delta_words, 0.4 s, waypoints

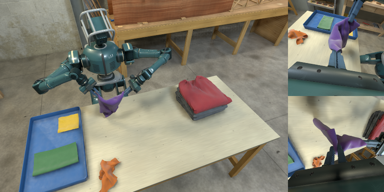R -318 836 865, 54 84 -3, 71 -43 55, 11. L -138 853 891, -75 58 -32, -36 5 93, 2. Base. Camera 1938, 0 70 71, 100 0 0

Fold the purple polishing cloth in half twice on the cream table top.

R left 4 down 29 near 1 tipaway 12 cw 11 tipright 4 close 4 L right 7 up 47 away 16 tipaway 2 ccw 2 tipright 14 close 2
